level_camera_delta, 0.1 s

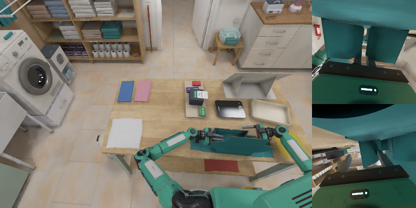R 591 1061 480, -94 31 12, -12 0 -99, 80. L 401 1034 434, 98 13 -12, 13 -6 99, 14. Base. Camera 1988, -4 81 58, 100 5 0

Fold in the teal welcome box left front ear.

R489501495500500500486 L499508500499500499503 B500500500
